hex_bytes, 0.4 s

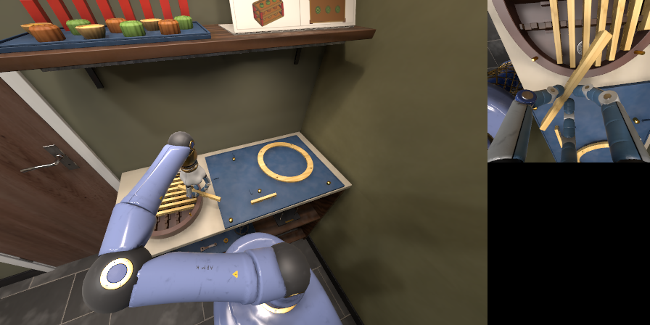R -186 568 376, 0 100 1, 32 -1 95, 16, tips 0 -17 146, 13 8 146, -13 8 146. Base. Camera 1531, 0 73 69, 100 0 0

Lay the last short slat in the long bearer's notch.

A9654580E8047FA47EEB5800800800800800800800800800800800800
